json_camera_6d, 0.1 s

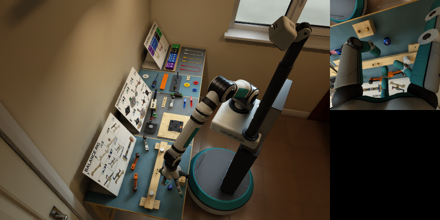R 33 399 1313, -2 65 76, -98 14 -14, 42, tips 0 -29 132, 112 -37 130, 17 24 132, -17 23 133, -111 -36 130. Base. Camera 1378, 1 -65 -76
{"arm": {"position": [0.033, 0.399, 1.313], "rotation": [0.194, 0.744, -0.639, -0.981, 0.135, -0.140], "gripper": 0.042, "thumb": [0.000, -0.029, 0.132], "index": [0.112, -0.037, 0.130], "middle": [0.017, 0.024, 0.132], "ring": [-0.017, 0.023, 0.133], "little": [-0.111, -0.036, 0.130]}, "base": [0.000, 0.000, 0.000]}

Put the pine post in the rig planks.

{"arm": {"position": [0.060, 0.387, 1.320], "rotation": [0.047, 0.755, -0.655, -0.999, 0.030, -0.037], "gripper": 0.043, "thumb": [0.000, -0.030, 0.133], "index": [0.112, -0.037, 0.129], "middle": [0.017, 0.024, 0.132], "ring": [-0.016, 0.023, 0.133], "little": [-0.114, -0.037, 0.128]}, "base": [0.000, 0.000, 0.000]}
